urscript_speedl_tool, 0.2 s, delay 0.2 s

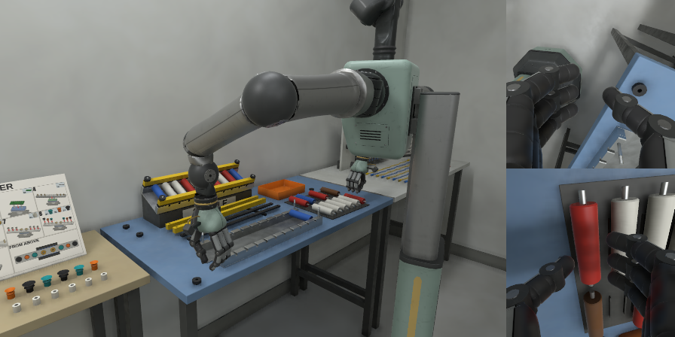R 522 508 1677, -16 98 -13, -74 -21 -64, 33, tips 0 -26 145, 23 24 147, 0 25 147, -23 25 147. L -110 449 838, 6 100 -3, -87 6 48, 24, tips 0 22 145, 23 -20 147, 0 -20 147, -23 -20 147. Base. Camera 579, 0 23 97, 100 0 0

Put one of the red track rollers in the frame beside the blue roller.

speedl(in_tool([0.002, -0.006, 0.075, -0.03, 0.04, 0.01]), a=5) # right
rq_move(189) # right
set_thumb([0.000, 0.000, 0.000]) # right
set_index([0.000, 0.000, 0.000]) # right
set_middle([0.000, 0.000, 0.000]) # right
set_ring([0.000, 0.000, 0.000]) # right
speedl(in_tool([0.000, 0.000, 0.000, 0.00, 0.00, 0.00]), a=5) # left
rq_move(205) # left
set_thumb([0.000, 0.000, 0.000]) # left
set_index([0.000, 0.000, 0.000]) # left
set_middle([0.000, 0.000, 0.000]) # left
set_ring([0.000, 0.000, 0.000]) # left
set_base([0.000, 0.000, 0.00])
